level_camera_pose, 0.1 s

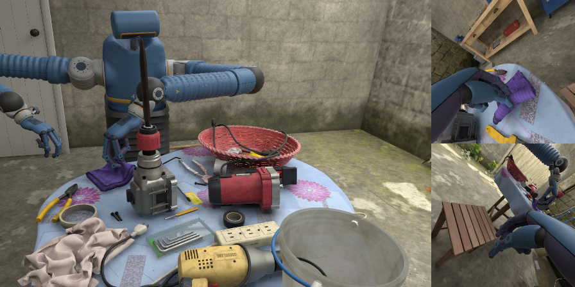R -620 528 1124, 17 98 -5, 93 -18 -31, 31, tips 15 19 145, 24 65 142, 7 65 142, -9 31 70. L -270 427 864, -3 100 -3, 71 4 70, 4, tips 14 -31 144, 24 -51 142, 6 -51 142, -9 -35 58. Camera 1203, 2 38 93, 100 -4 0
R345632531517598495593482469031t500500500i500500500m500500500r500500500 L433607466497600497571504570004t500500500i500500500m500500500r500500500

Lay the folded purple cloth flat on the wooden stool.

Ri500501500m500499500 L430601464497600497571504570000t501485499i498506497m499506497r500501500
